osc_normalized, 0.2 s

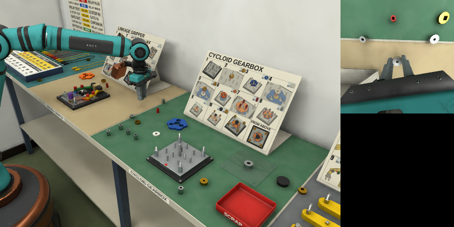R 532 -609 904, 0 0 -100, -100 7 0, 24. Base. Camera -473 -1258 1498, 77 39 -50, 44 -90 0

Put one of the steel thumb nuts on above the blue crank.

[-0.034, 0.140, 0.100, 0.001, 0.001, 0.058, 0.99, 0.000, 0.000, 0.000]
